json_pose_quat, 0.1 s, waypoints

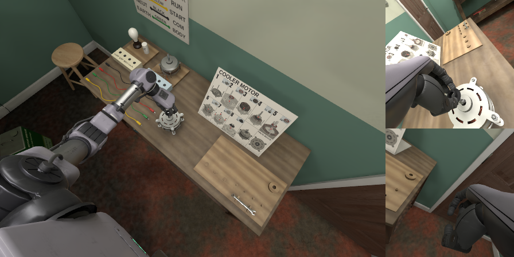R 264 -416 196, 0 0 -100, 99 -15 0, 8, tips 15 30 109, 22 63 109, 5 43 74, -11 40 66, -27 38 59. L 429 393 146, -1 -4 -100, -27 96 -3, 16, tips 15 -32 124, 22 -61 125, 5 -64 125, -12 -43 56, -28 -40 51. Base. Head 40 69. Camera 203 36 949, 28 23 -93, 65 -76 0
{"right": {"position": [0.264, -0.416, 0.196], "rotation": [0.001, -0.757, -0.654, 0.002], "gripper": 0.008, "thumb": [0.015, 0.030, 0.109], "index": [0.022, 0.063, 0.109], "middle": [0.005, 0.043, 0.074], "ring": [-0.011, 0.040, 0.066], "little": [-0.027, 0.038, 0.059]}, "left": {"position": [0.429, 0.393, 0.146], "rotation": [0.006, 0.135, -0.991, 0.018], "gripper": 0.016, "thumb": [0.015, -0.032, 0.124], "index": [0.022, -0.061, 0.125], "middle": [0.005, -0.064, 0.125], "ring": [-0.012, -0.043, 0.056], "little": [-0.028, -0.040, 0.051]}, "base": [0.000, 0.000, 0.000], "head": [0.703, 1.199]}

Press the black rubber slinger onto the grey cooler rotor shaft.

{"right": {"position": [0.265, -0.415, 0.196], "rotation": [0.001, -0.758, -0.652, 0.001], "thumb": [0.016, 0.030, 0.109], "little": [-0.027, 0.038, 0.058]}, "left": {"position": [0.430, 0.393, 0.139], "rotation": [-0.001, 0.133, -0.991, 0.018], "gripper": 0.001, "thumb": [0.016, -0.042, 0.121], "index": [0.022, -0.056, 0.123], "middle": [0.005, -0.056, 0.123], "little": [-0.027, -0.040, 0.051]}, "head": [0.695, 1.199]}
